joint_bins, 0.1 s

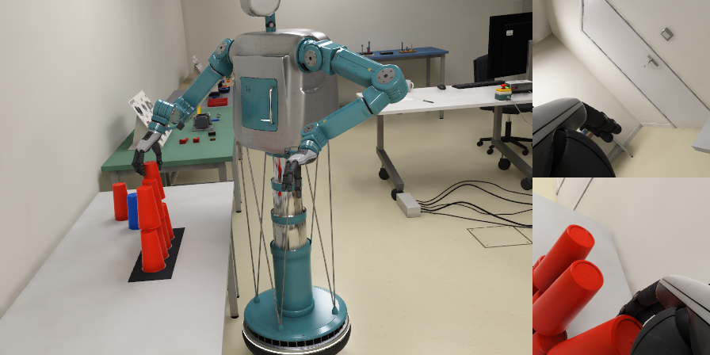R joints 36 30 -44 103 21 -78 43, 508 -171 283, 0 0 -100, 100 6 0, 52, tips 15 11 125, 21 78 126, 4 78 126. L joints -1 79 -42 125 -25 -66 111, 401 435 293, 45 21 -87, -78 -37 -50, 96, tips 15 12 123, 21 -106 124, 4 -106 125. Torso joints 454. Base. Camera 1474 1516 826, -64 -71 -30, -72 69 -7

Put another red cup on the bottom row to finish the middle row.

128 126 127 126 127 129 128 98 128 128 128 128 128 128 128 128 128 128 128 128 128 128 128 128 255 128 128 128 128 128 128 128 128 128 128 128 128 128
